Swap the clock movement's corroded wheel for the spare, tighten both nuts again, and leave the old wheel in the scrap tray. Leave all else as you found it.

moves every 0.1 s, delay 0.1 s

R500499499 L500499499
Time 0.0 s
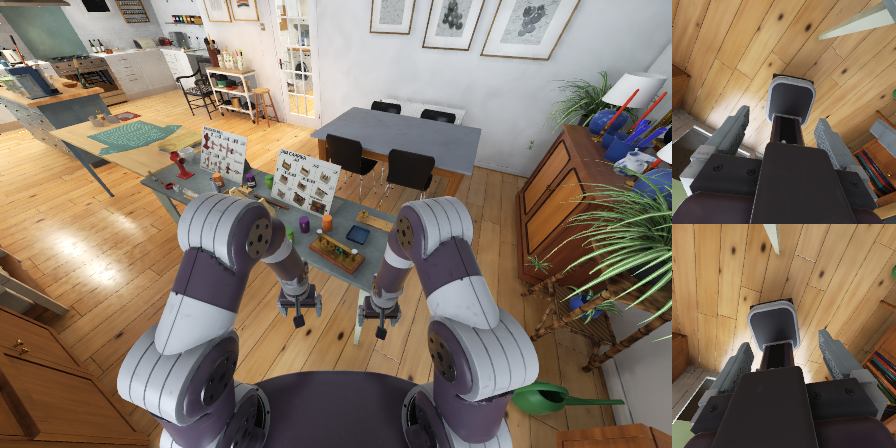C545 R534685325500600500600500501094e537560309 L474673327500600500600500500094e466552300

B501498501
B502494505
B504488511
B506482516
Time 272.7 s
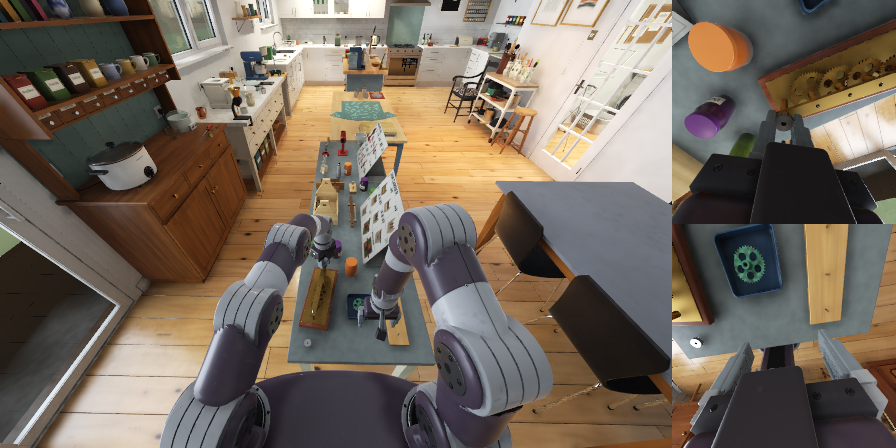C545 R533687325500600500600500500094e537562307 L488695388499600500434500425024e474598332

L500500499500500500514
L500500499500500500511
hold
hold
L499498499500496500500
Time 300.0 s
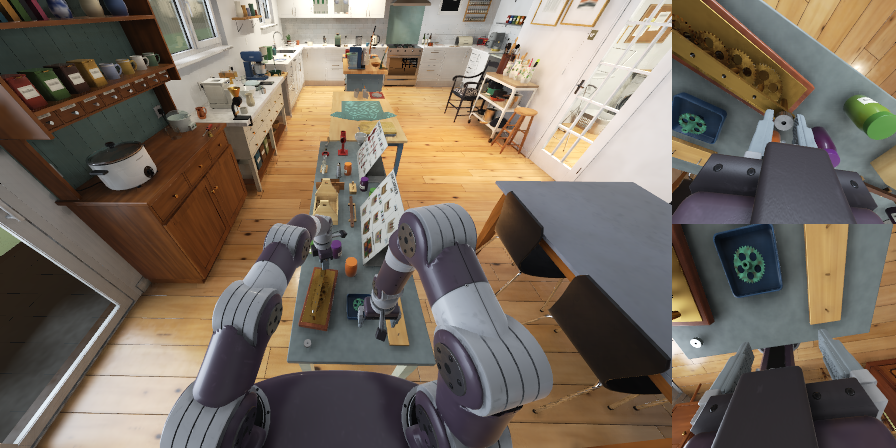C545 R533687324500600500600500500094e537562307 L488695388500600500468500595024e473598332

hold
L499499499500501500496
hold
L499499499500500500500
hold
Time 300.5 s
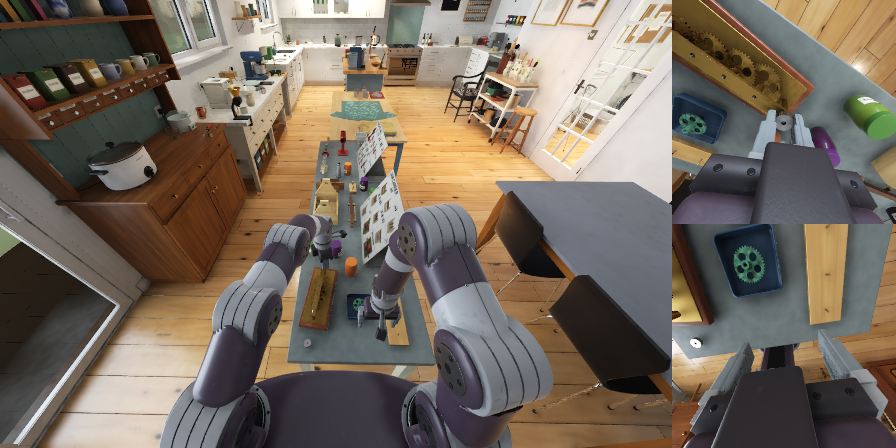C545 R533687324500600500600500500094e537562307 L488695388500600500468500595024e473598332

hold
L499499499500508500500
L500499499500516500500
L500499499500519500500
L500499499500519500500
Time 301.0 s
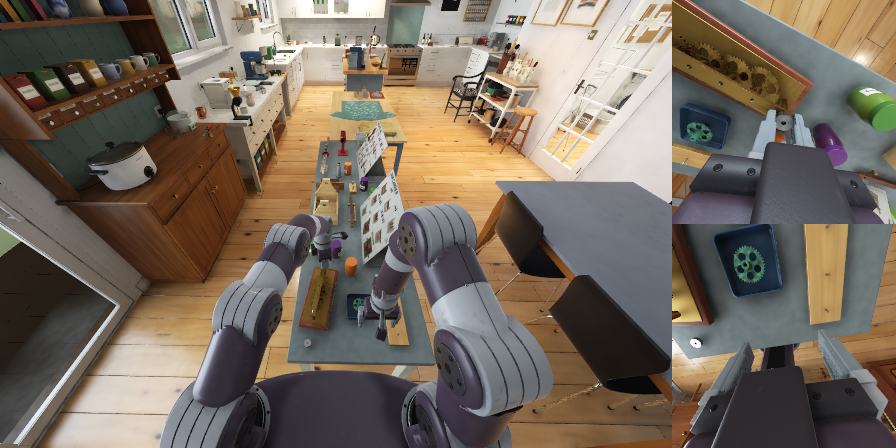C545 R533687324500600500600500500094e537562307 L488695388500600500483500598024e473598332

L499499499500519500500
L499499499500518500500
L499499499500513500500
L499499499500509500500
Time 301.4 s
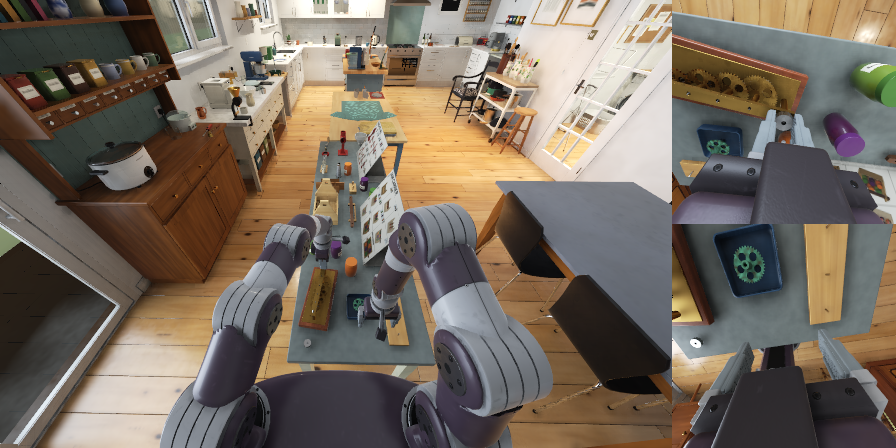C545 R533687324500600500600500500094e537562307 L488695388500600500509500600024e473598332

L499499499500507500500
L499499499500506500500
L499499499500506500500
L499499499500507500500
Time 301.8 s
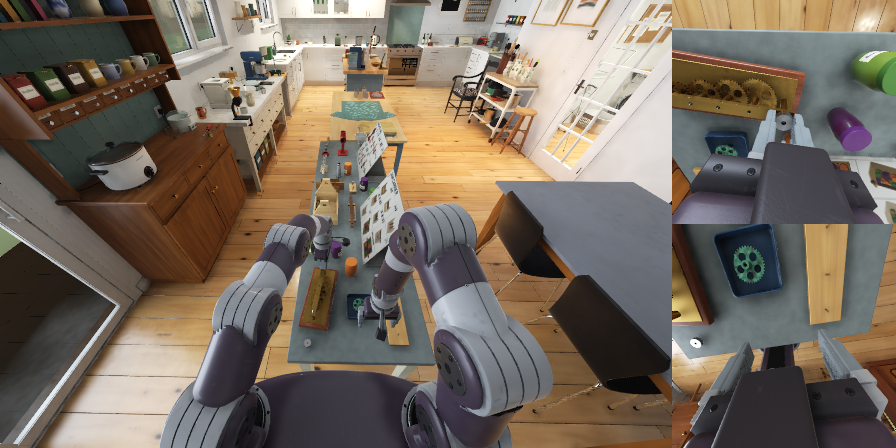C545 R533687324500600500600500500094e537562307 L488695388500600500519500598024e473598332

L499499499500511500500
L499499499500516500500
L499499499500518500500
L499499499500519500500
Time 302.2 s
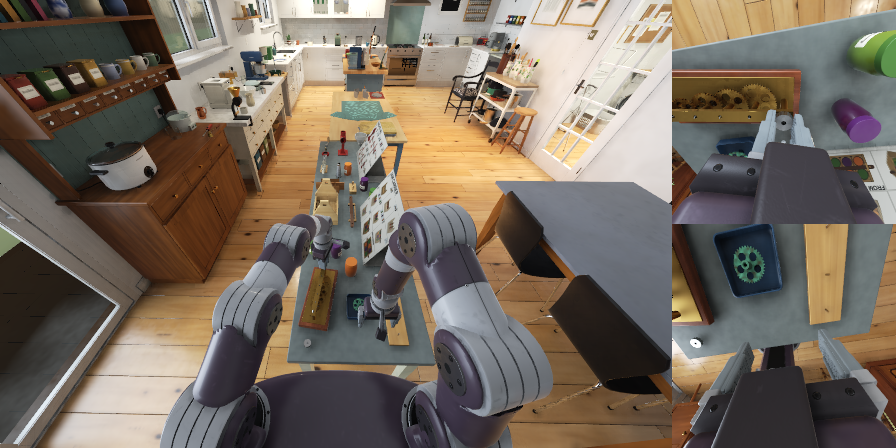C545 R533687324500600500600500500094e537562307 L488695387500600500537500593024e473598332

L499499499500519500500
L500499499500519500500
L500499499500519500500
L500499499500519500500
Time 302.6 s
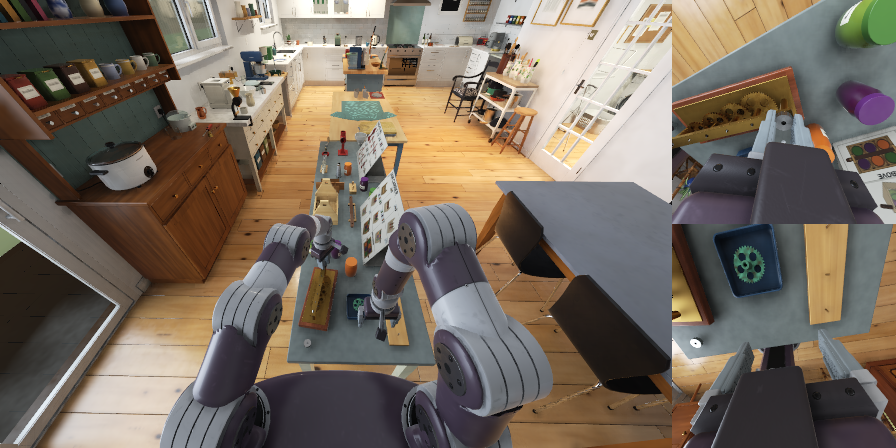C545 R533687324500600500600500500094e537562307 L488695387500600500561500579024e473598332

L500499499500519500500
L500499499500518500500
L500499499500518500500
L500499499500519500500
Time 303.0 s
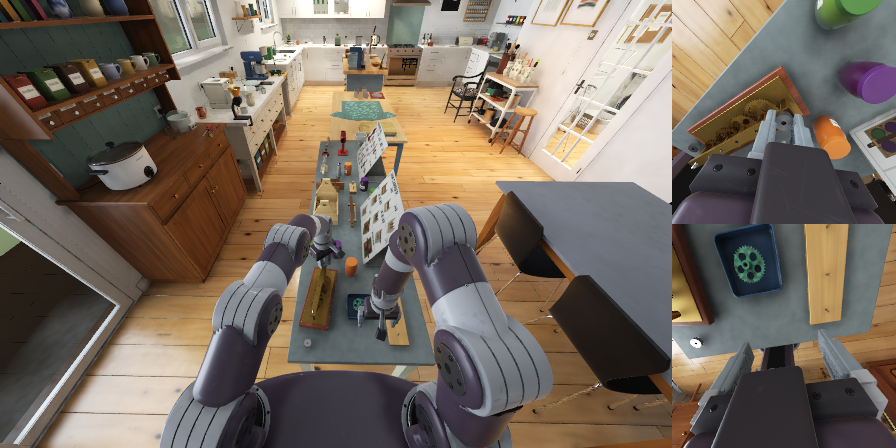C545 R533687324500600500600500500094e537562307 L488695387500600500581500559024e473598332

L500499499500519500500
L500499499500519500500
L500499499500519500500
L500499499500518500500
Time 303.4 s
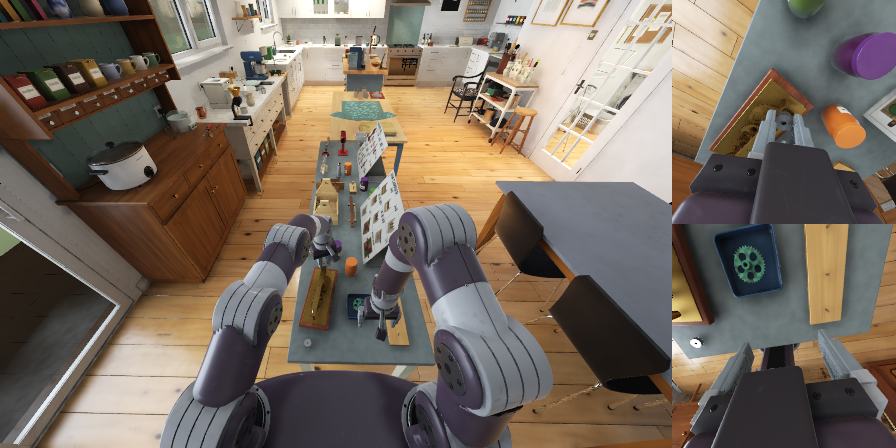C545 R533687324500600500600500500094e537562307 L488695387500600500594500534024e473598332

L500499499500518500500
L500499499500519500500
L500499499500519500500
L500499499500519500500
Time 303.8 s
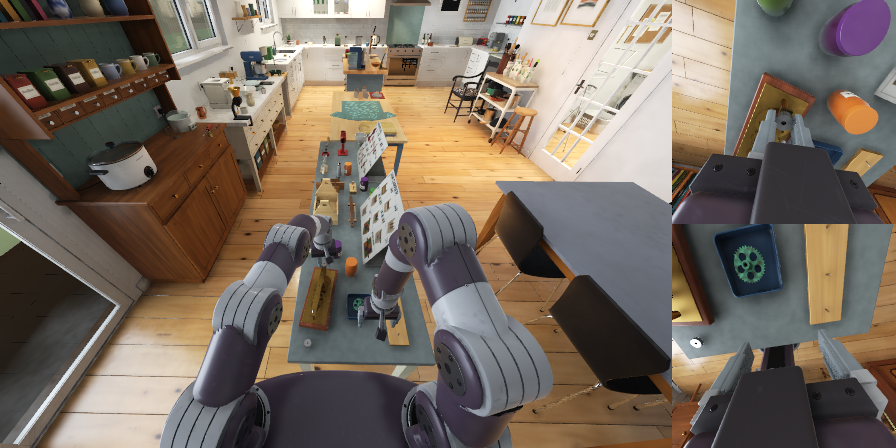C545 R533687324500600500600500500094e537562307 L488695387500600500600500507024e473598332

L500498499500519500500
L500498499500519500500
L500498499500518500500
L500498499500518500500
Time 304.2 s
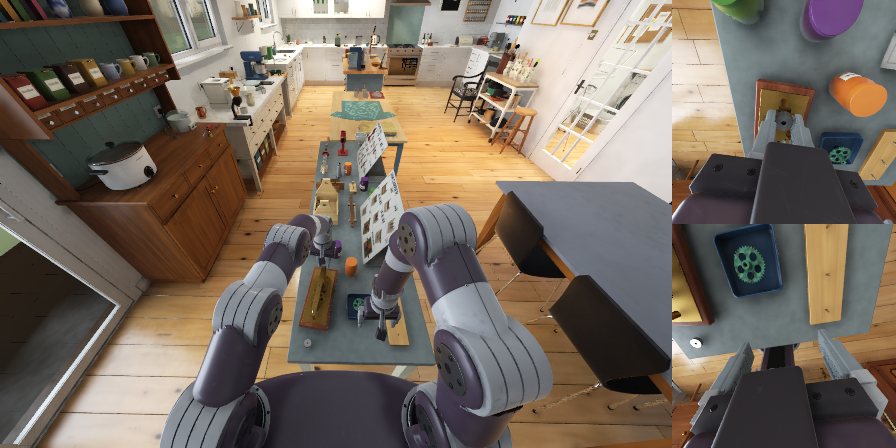C545 R533687324500600500600500500094e538562306 L488695387500600499598500479024e473598332

L500499499500519500500
L500499499500519500500
L500499499500519500500
L500499499501518500500
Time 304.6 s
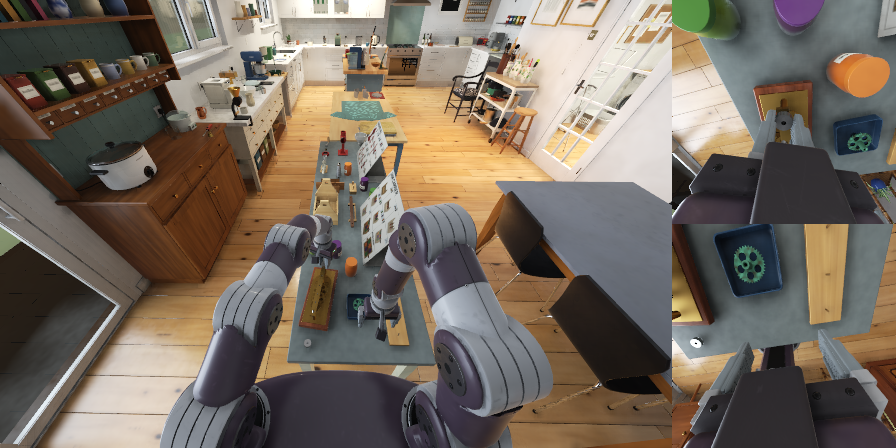C545 R533687324500600500600500500094e538562307 L488695387500600499588500453024e473599332

L500498499501518500500
L500498499500519500500
L500498499500519500500
L500498499500519500500
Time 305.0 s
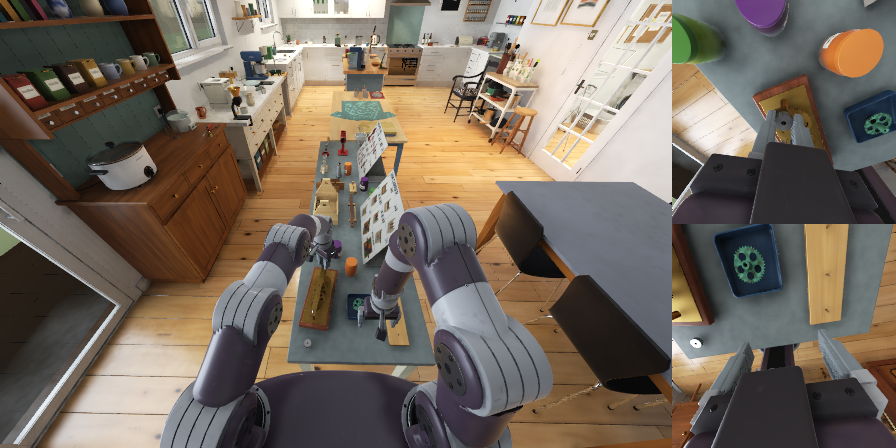C545 R533687324500600500600500500094e538562306 L488695387500600500574500433024e473598332

L500498499500519500500
L500498499500519500500
L500498499500518500500
L500498499500518500500
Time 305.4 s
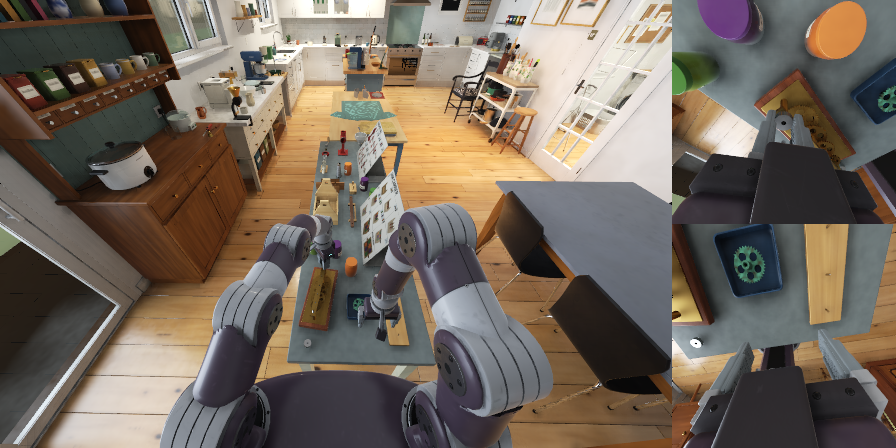C545 R533687324500600500600500500094e538562306 L488695387500600500550500413024e473598332

L500498499500519500500
L500498499500519500500
L500498499500519500500
L500498499500519500500
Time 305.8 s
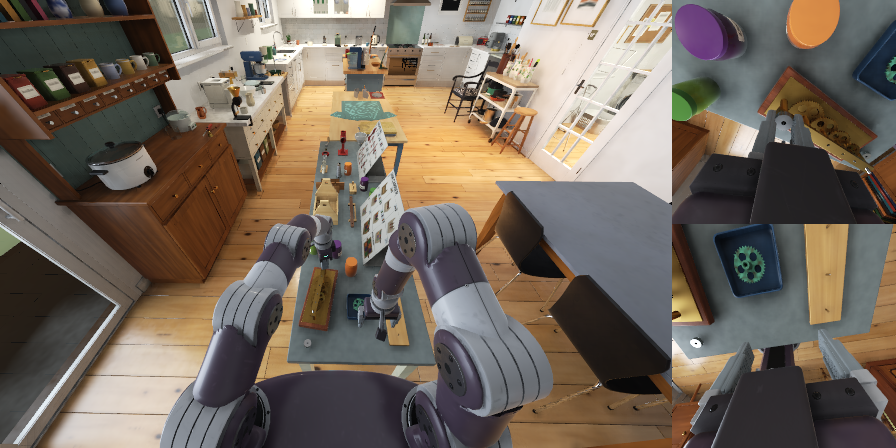C545 R533687324500600500600500500094e538562306 L488695387499600500524500403024e474598332

L500498499500519500500
L500499499500519500500
L500499499500518500500
L500499499500518500500
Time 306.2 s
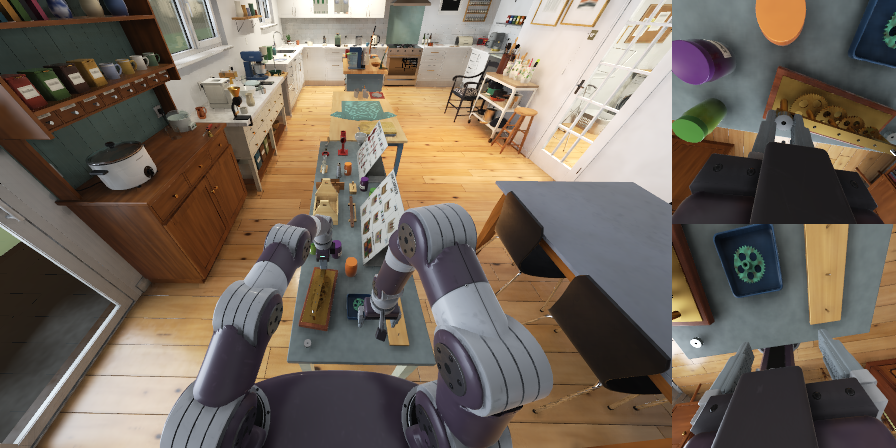C545 R533687324500600500600500500094e537562306 L488695387499600500496500400024e474598332

L500499499500519500500
L500498499500519500500
L500498499500519500500
L500498499500518500500
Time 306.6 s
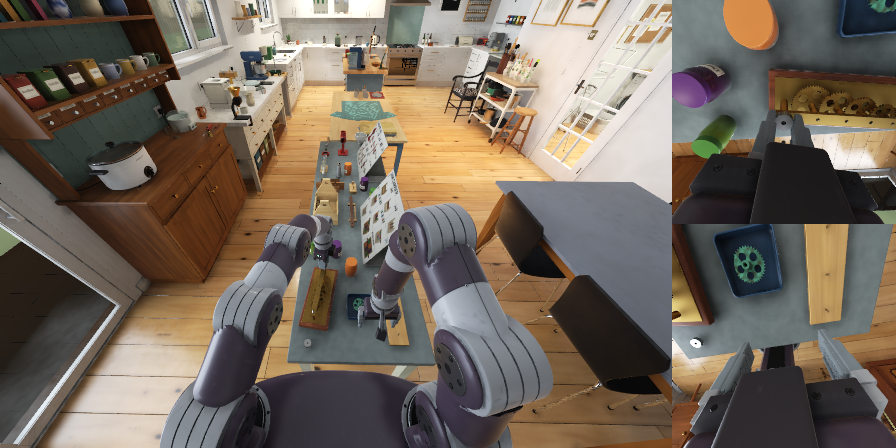C545 R533687324500600500600500500094e537562307 L488695388499600500469500405024e474599332

L500498499500518500500
L500498499500519499500
L500498499500519499500
L500498499500517500500
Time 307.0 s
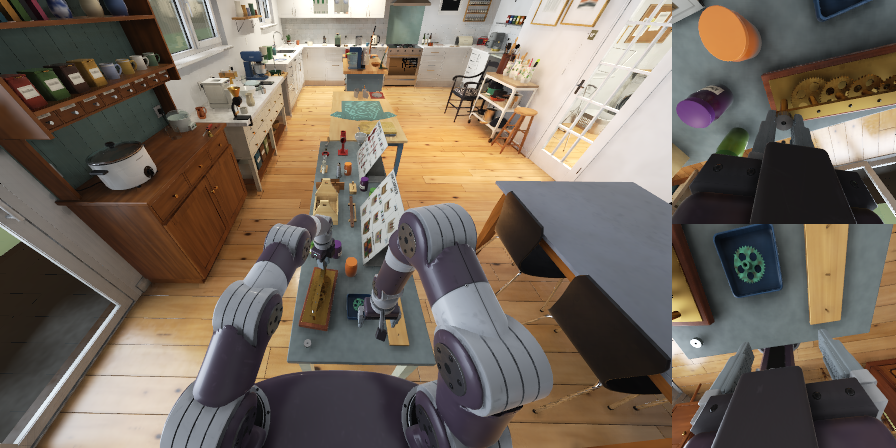C545 R533687324500600500600500500094e537562306 L488695388500600500444500417024e473598332

L500498499501511500500
hold
hold
L500498499500504500500
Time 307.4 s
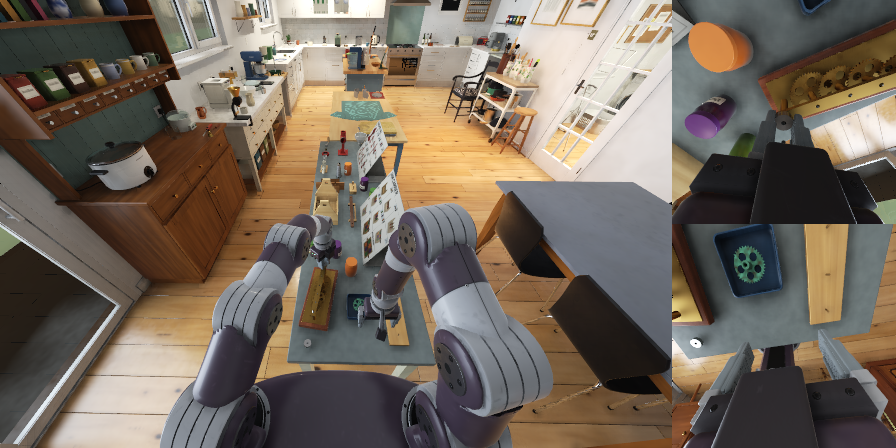C545 R533687324500600500600500500094e537562306 L488695388500600500434500425024e473598332

L500498499500508500500
L500498499500509500500
L500498499500509500500
L500498499500509500500
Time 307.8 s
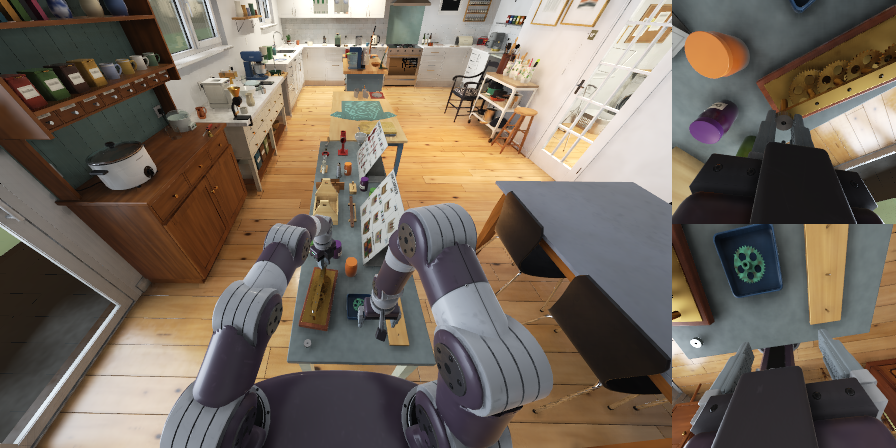C545 R533687324500600500600500500094e537562306 L488695388500600500426500433024e473598332

L500498499500509500500
L500498499500509500500
L500498499500510500500
L500498498500510500500
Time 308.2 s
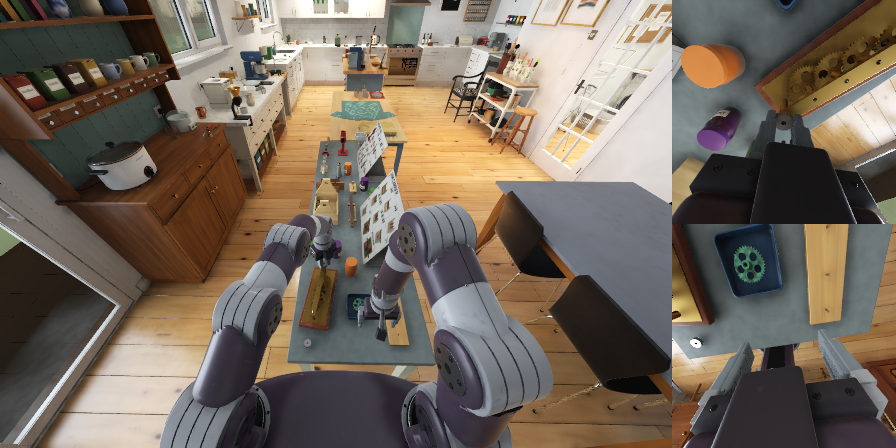C545 R533687324500600500600500500094e537562306 L488695388500600500418500443024e473598332

L500498498500509500500
L500498498500509500500
L500498498500510500500
L500498498500510500500
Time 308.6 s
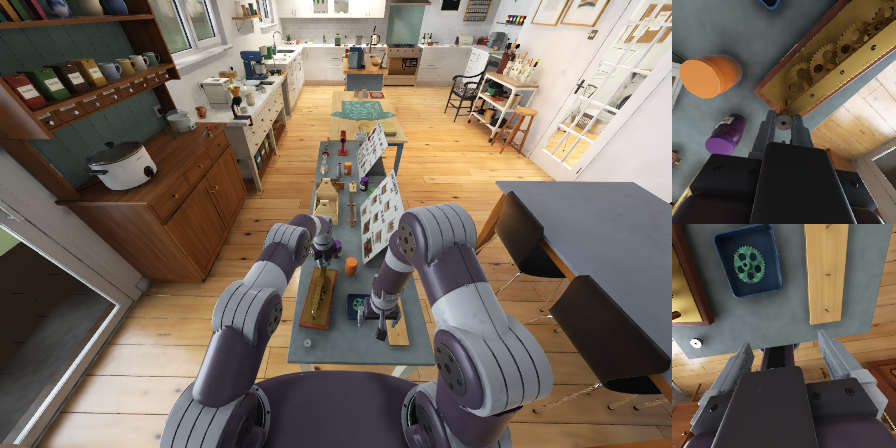C545 R533687324500600500600500500094e537562306 L488695387500600500410500456024e473598331

L500498498500509500500
L500498498500509500500
L500498498500509500500
L500498498500509500500
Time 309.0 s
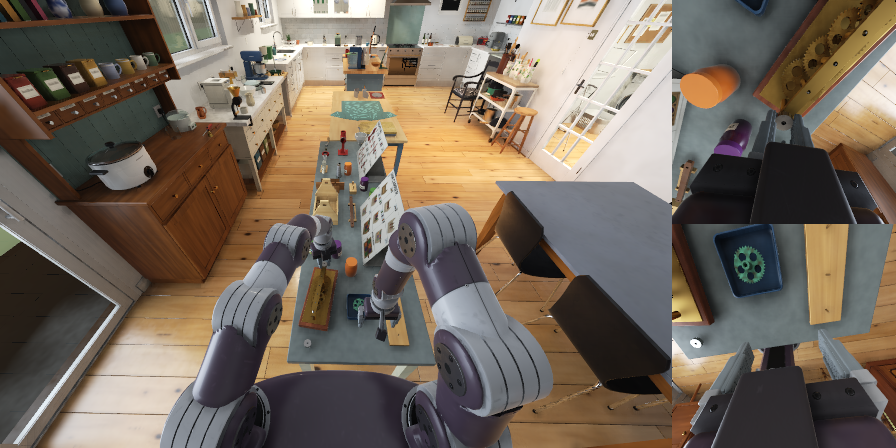C544 R531687323500600500600500499094e535562305 L486695387500600500405500469024e471598331

L500498498500510500500
L500498498500510500500
L500498498500509500500
hold
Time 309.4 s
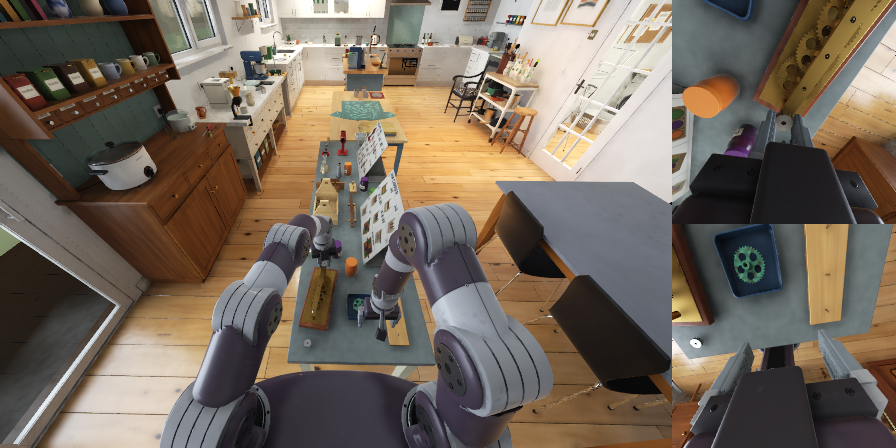C544 R531687323500600500600500499094e535562305 L486695387500600501401500483024e471598331

hold
hold
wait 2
L500498498500500500514
L500498498500500500511
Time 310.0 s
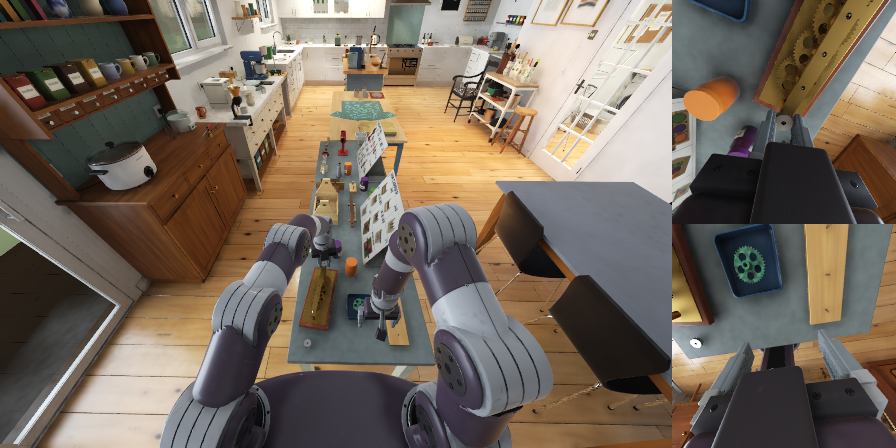C544 R531687323500600500600500499094e535562305 L486695387500600501401500486027e471598331

hold
hold
L500500500500493500500
L500499499500481500500
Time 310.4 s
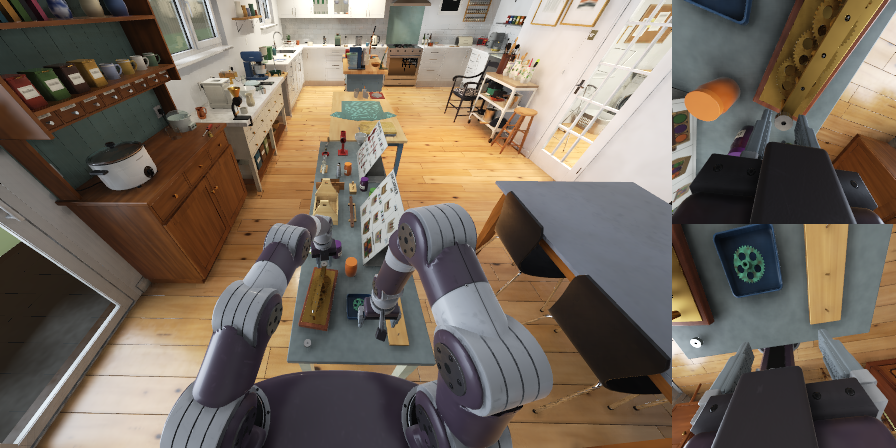C545 R533687325500600500600500500094e537562307 L488695388500600500401500484035e473598332

L500499499500467500500
L499499499500455500500
L499499499500448500500
L500499499500445500500
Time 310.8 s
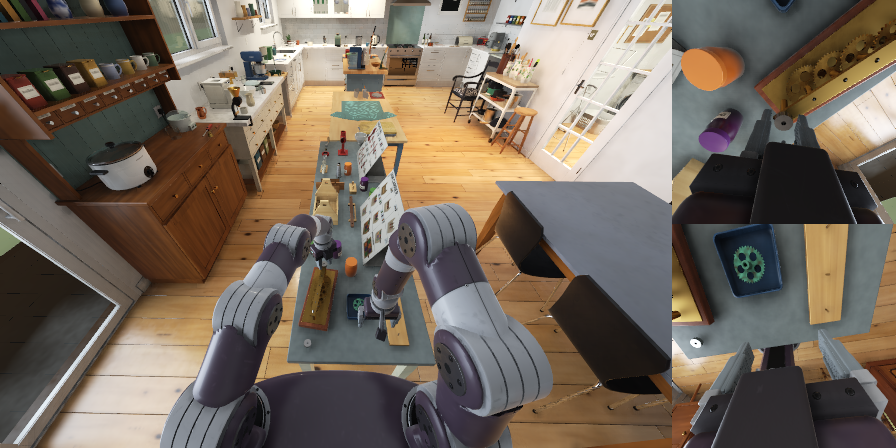C545 R533687324500600500600500500094e537562307 L488695388500600500423500436035e473598332

L500499499500445500500
L500499499500445500500
L500499499500445500500
L500499499500446500500
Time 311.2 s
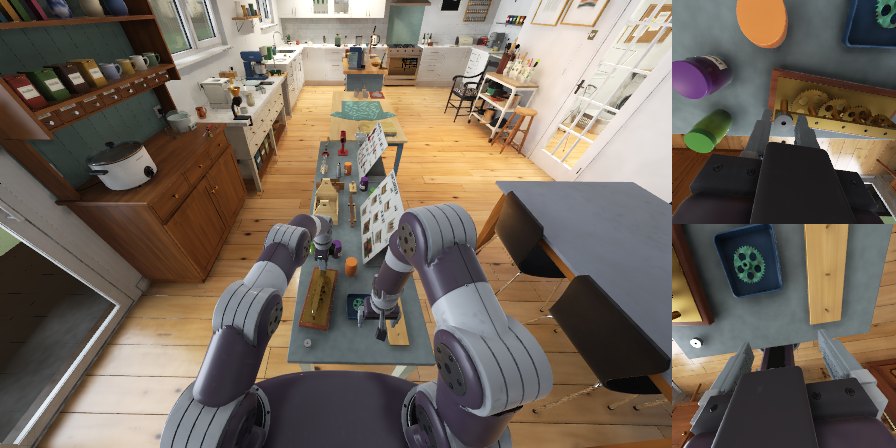C545 R533687324500600500600500500094e537562306 L488695388500600500493500400035e473598332

L500499499500446500500
L499499499500446500500
L499499498500446500500
L500499498500445500500
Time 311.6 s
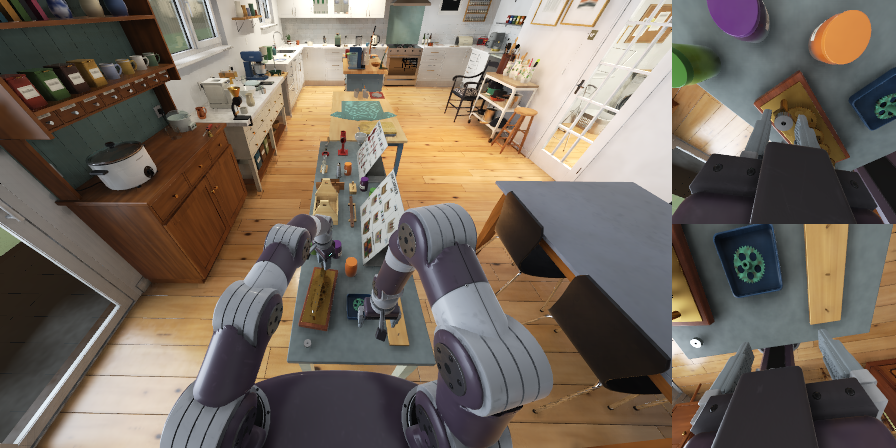C545 R533687324500600500600500500094e537562306 L488695388500600500567500425035e473598332

L500499499500445500500
L500499499500445500500
L499499499500445500500
L500499499500446500500
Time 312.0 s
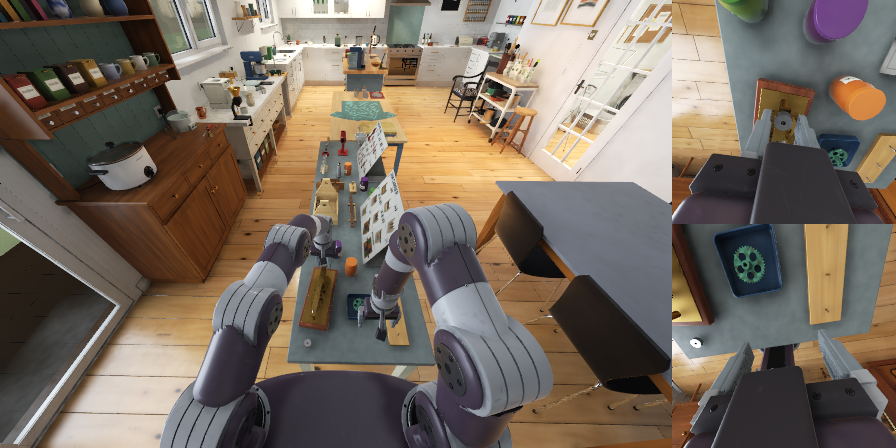C545 R533687324500600500600500500094e537562307 L488695387500600500600500497035e473598332

L500499499500446500500
L500499499500446500500
L500499499500445500500
L500499499500445500500
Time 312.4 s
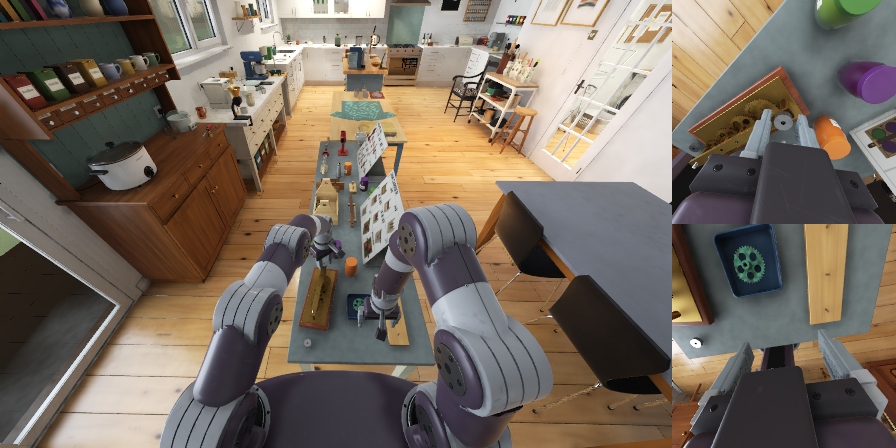C545 R533687324500600500600500500094e537562306 L488695387500600499572501569035e473599332

L499499499501446500500
L499499499501445500500
L500499499500450500500
L500499499500459500500
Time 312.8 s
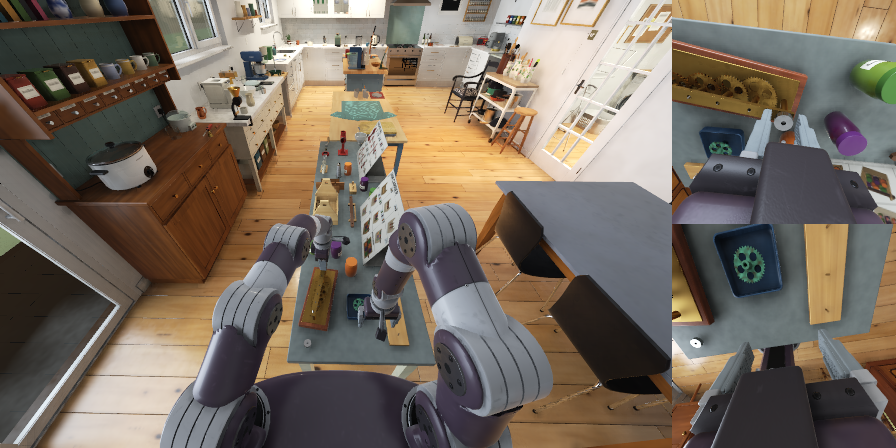C545 R533687324500600500600500500094e537562306 L488695387500600500501500600035e473598332

L500499499500473500500
L500499499501488500500
L500498499501497500500
hold
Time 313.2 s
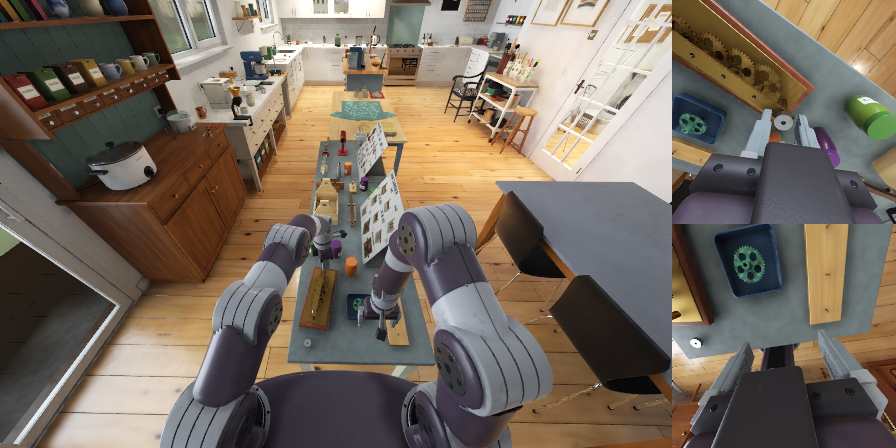C545 R533687324500600500600500500094e537562306 L488695388500600500468500595035e473598332

L499499499500500500485
hold
hold
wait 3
L500499499500508500500
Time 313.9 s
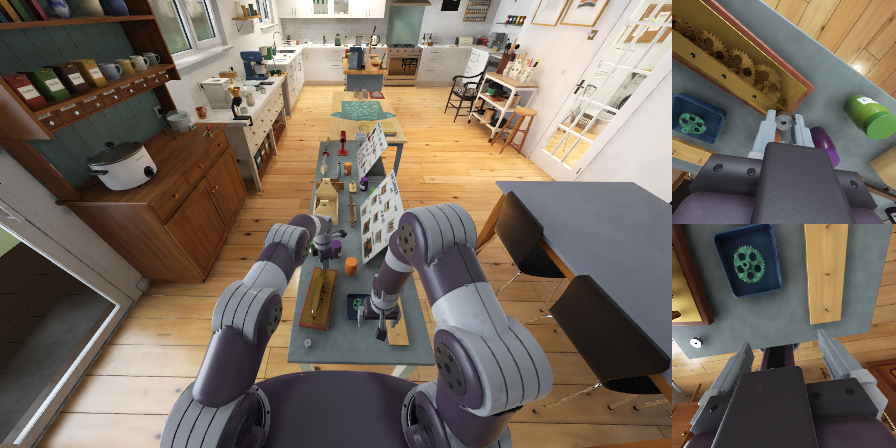C545 R533687324500600500600500500094e537562307 L488695388500600500468500595025e473598332

L500499499500516500500
L500499499500519500500
L500499499500519500500
L500499499500519500500
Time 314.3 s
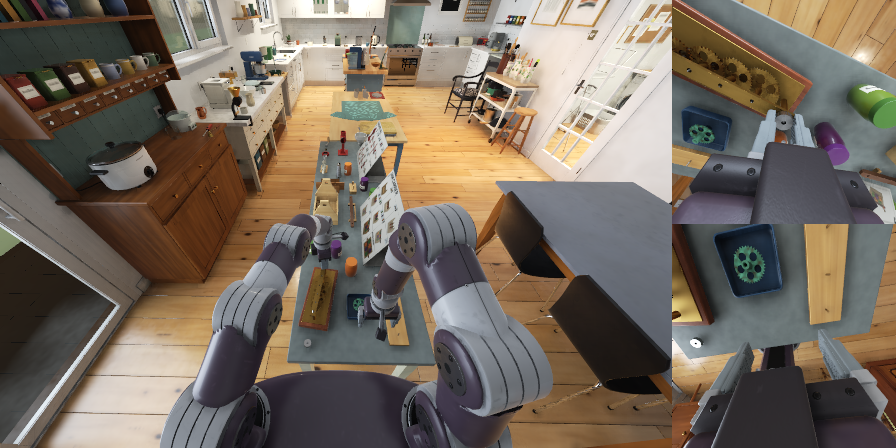C545 R533687324500600500600500500094e537562307 L488695388500600500486500599025e473598332

L500499499500519500500
L500499499500519500500
L500499499500519500500
L500499499500519500500
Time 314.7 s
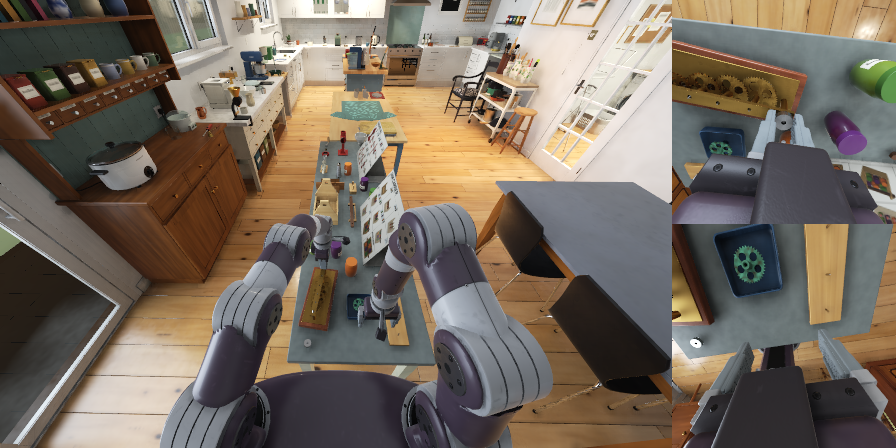C545 R533687324500600500600500500094e537562307 L488695388500600500514500599025e473598332

L500499499500518500500
L500499499500518500500
L500499499500519500500
L500499499500519500500
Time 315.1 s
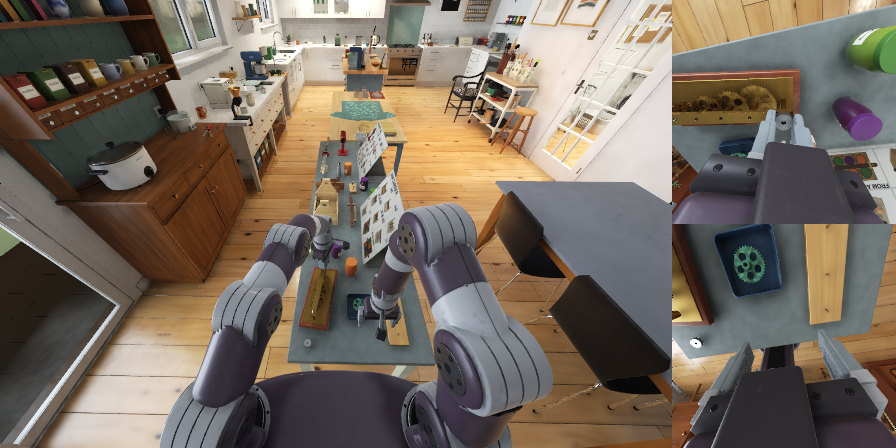C545 R533687324500600500600500500094e537562307 L488695388500600500540500592025e473598332

L500499499500519500500
L500499499500519500500
L500499499500519500500
L500499499500518500500
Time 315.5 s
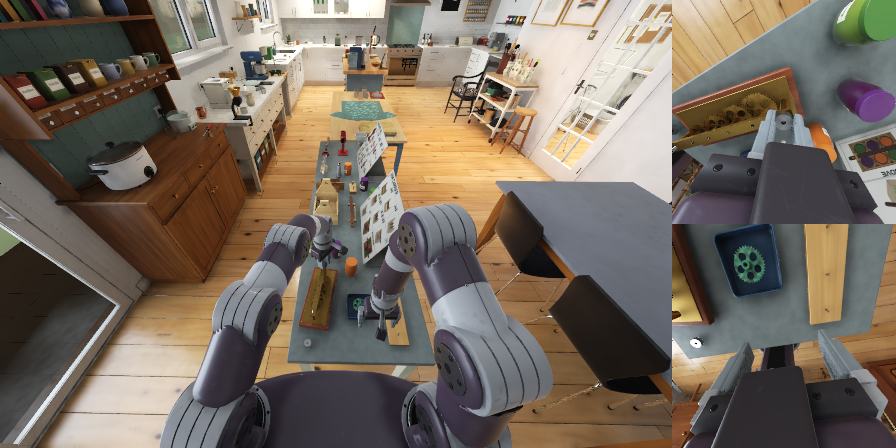C545 R533687324500600500600500500094e537562307 L488695387500600500564500577025e473598332

L500499499500518500500
L500499499500519500500
L500499499500519500500
L500499499500519500500
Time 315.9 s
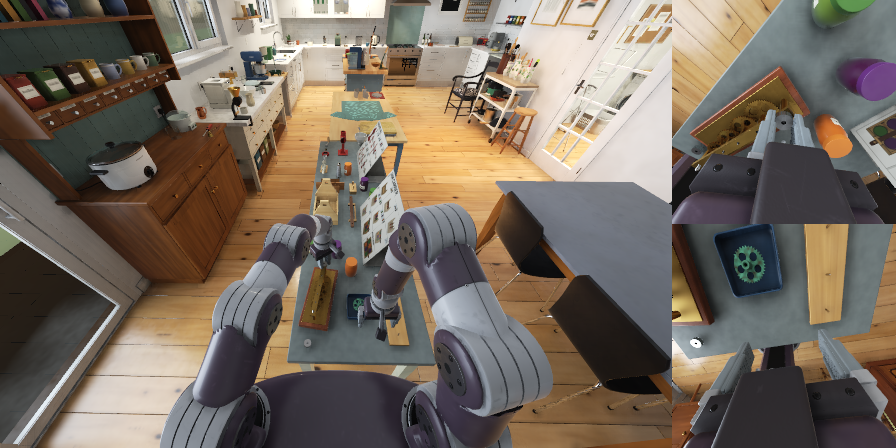C545 R533687324500600500600500500094e537562307 L488695387500600500583500556025e473598332

L500499499500519500500
L500499499500519500500
L500499499500518500500
L500499499500513500500
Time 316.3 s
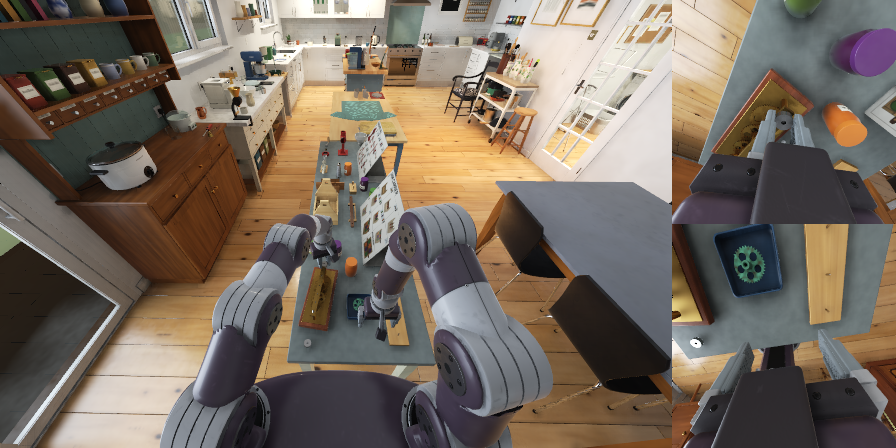C545 R533687324500600500600500500094e537562307 L488695387500600500595500531025e473598332

L500499499500499500500
hold
hold
hold
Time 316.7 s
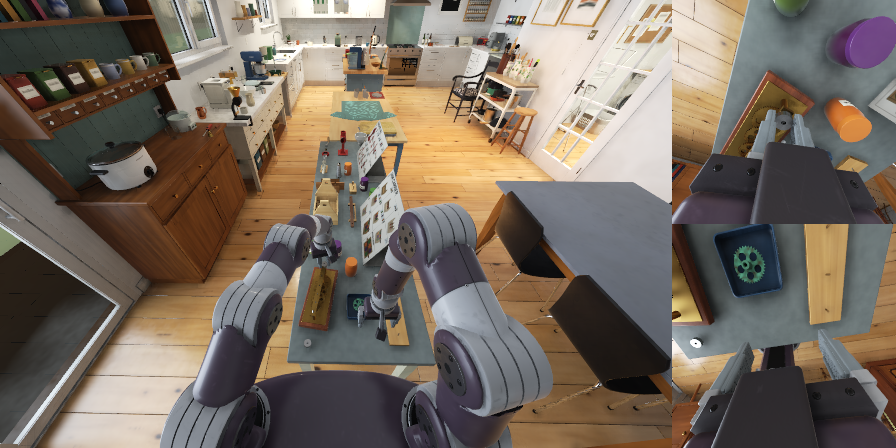C545 R533687324500600500600500500094e537562306 L488695387500600500597500525024e473598332

hold
L500499499500500500490
hold
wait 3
L500499499500502500500
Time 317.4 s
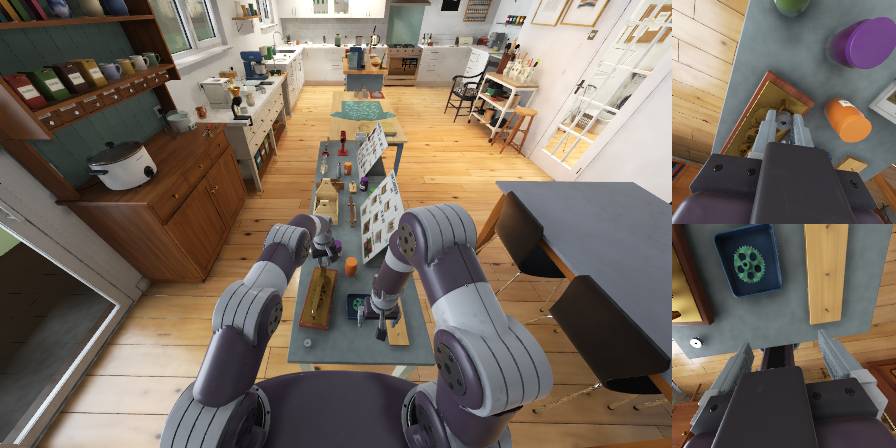C545 R533687324500600500600500500094e537562307 L488695387500600500597500526024e473598332

L500499499500504500500
L500499499500505500500
L500499499500505500500
L500499499500500500500
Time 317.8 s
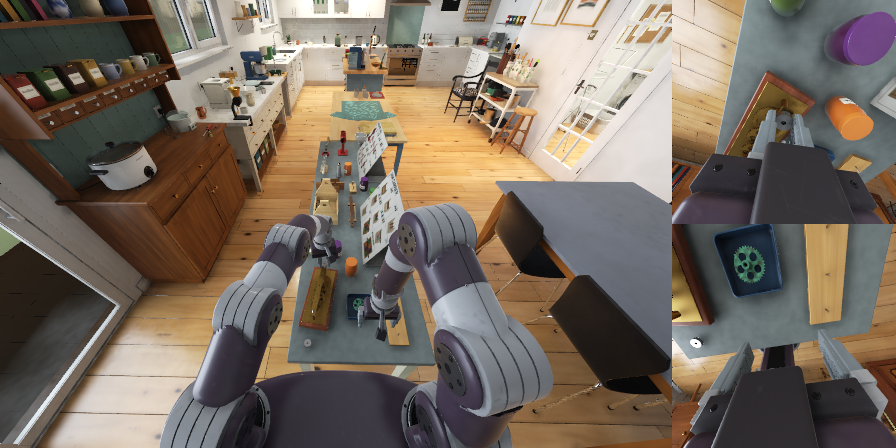C545 R533687324500600500600500500094e537562307 L488695387500600499598500521024e473598332

hold
hold
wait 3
L500499499500501500500
hold
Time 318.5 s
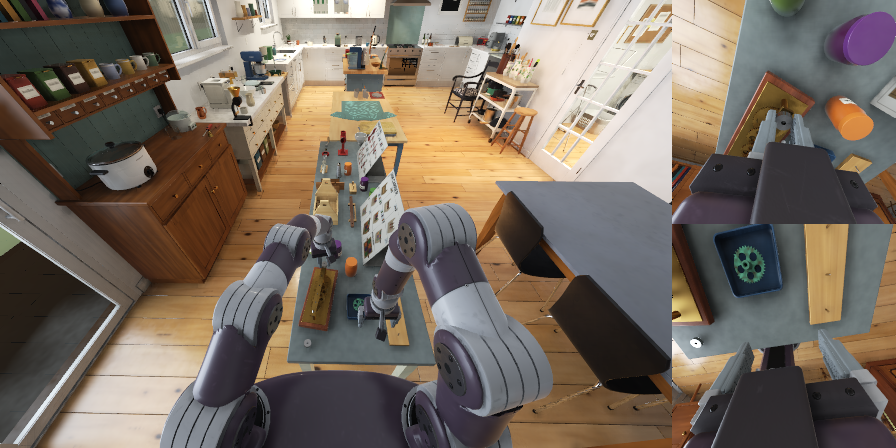C545 R533687324500600500600500500094e537562306 L488695387500600499598500521024e473599332

hold
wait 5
L500499499500502500500
L500499499500503500500
hold
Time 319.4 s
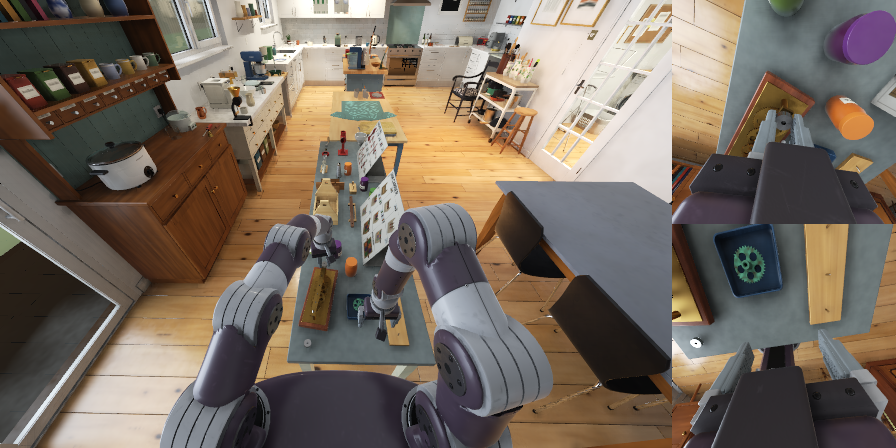C545 R533687324500600500600500500094e537562307 L488695388500600499598500520024e473599332

hold
hold
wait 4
L500499499500502500500
L500499499500504500500
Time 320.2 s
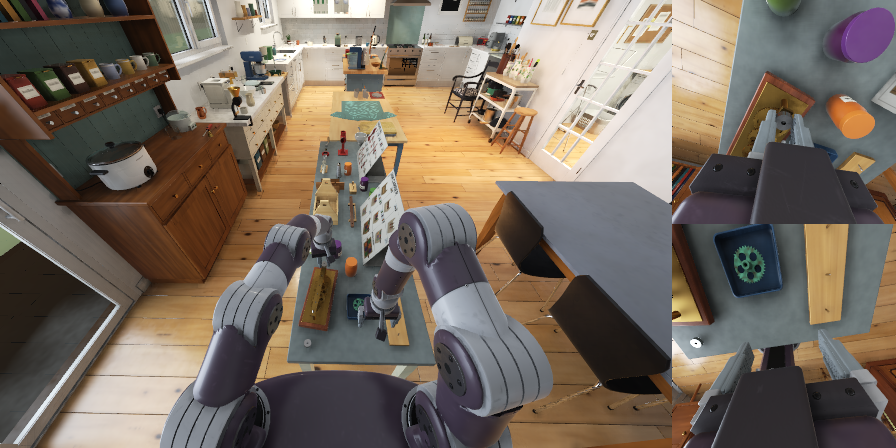C545 R533687324500600500600500500094e537562307 L488695388500600499598500518024e473599332

L500499499500505500500
L500499499500505500500
L500499499500505500500
L500499499500506500500
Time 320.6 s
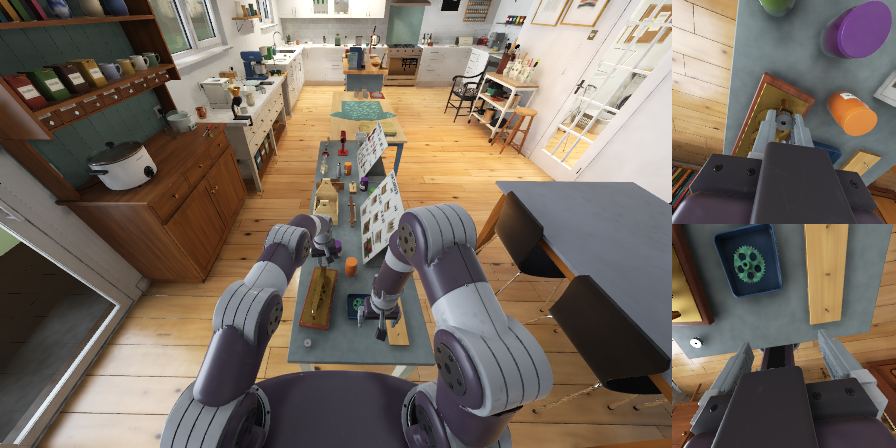C545 R533687324500600500600500500094e537562307 L488695388500600499599500512024e473599332

L500499499500506500500
L500499499500505500500
hold
L500499499500502500500
